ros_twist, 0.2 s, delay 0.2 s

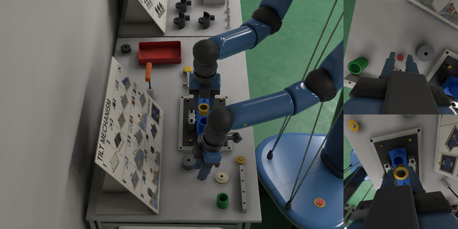R 585 7 133, 2 0 -100, 90 -43 2, 37. L 677 177 44, 24 -4 -97, -19 -98 0, 30. Base. Camera 1071 986 1286, -24 -63 -74, -92 40 -4

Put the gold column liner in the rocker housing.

right_twist: {linear: {x: 0.003, y: 0.004, z: -0.017}, angular: {x: 0.00, y: 0.00, z: 0.00}}
right_gripper: {position: 0.026}
left_twist: {linear: {x: 0.000, y: 0.000, z: 0.000}, angular: {x: 0.00, y: 0.00, z: 0.00}}
left_gripper: {position: 0.030}
cmd_vel: {linear: {x: 0.000, y: 0.000}, angular: {z: 0.00}}
